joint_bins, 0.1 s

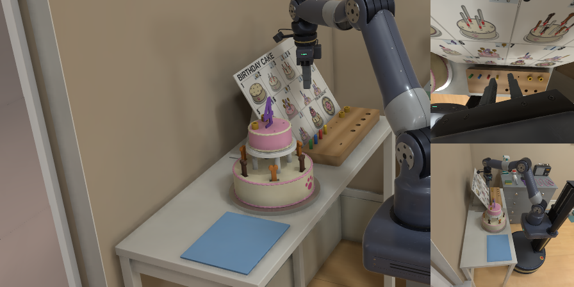R joints 37 42 54 0 84 -57, 503 -330 1024, 0 0 -100, 34 -94 0, 26. Torso joints 465. Base. Camera -323 1450 1740, 50 -76 -41, -85 -51 -11

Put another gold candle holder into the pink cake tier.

135 134 125 128 125 120 61 128 128 128 128
